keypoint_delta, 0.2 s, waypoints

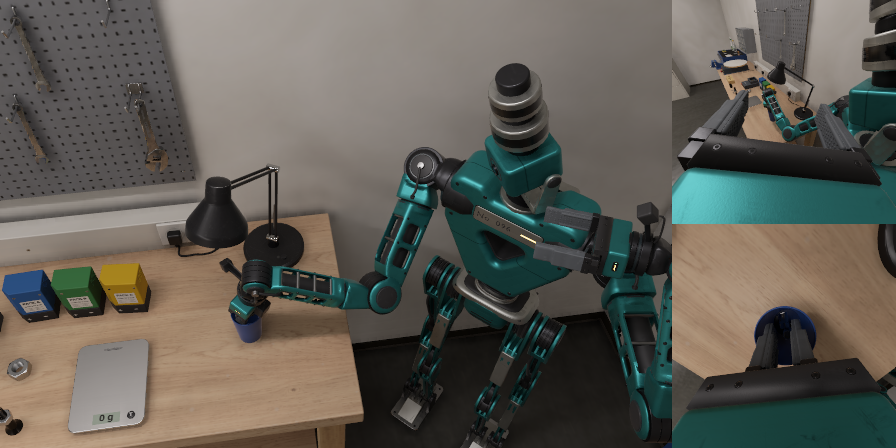R -221 1257 777, -23 96 15, 54 0 84, 22. L 346 775 635, -91 12 39, 41 19 89, 94. Camera 1346, 0 76 65, 100 0 0

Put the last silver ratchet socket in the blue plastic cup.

R520478485473488520473487520 L500500500
